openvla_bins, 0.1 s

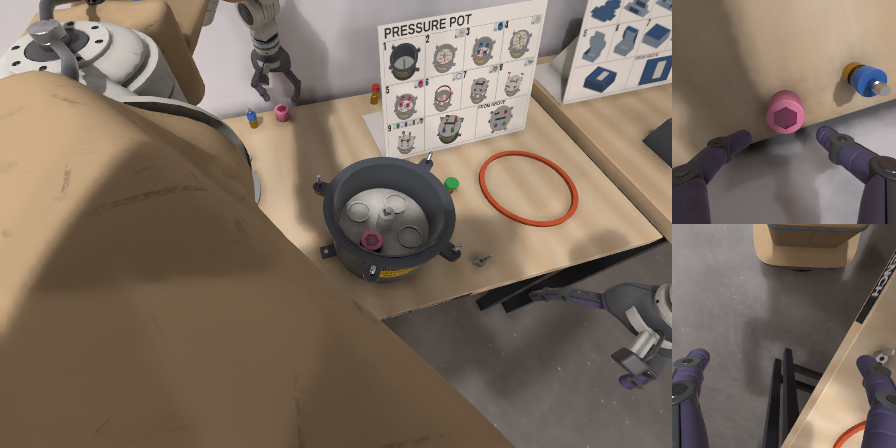R 365 166 432, 0 50 87, -57 -71 41, 126, tips 0 -74 146, 0 74 147. L -154 -348 795, 1 37 93, -100 -5 3, 57, tips 0 37 146, 0 -37 146. Base. Head 55 60. Camera 586, 0 -50 -87

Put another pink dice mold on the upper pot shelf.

128 128 128 128 128 128 255 128 128 128 128 128 128 127 132 135 128 128 128 115 128 128 128 128 128 128 128 128 128 128 128
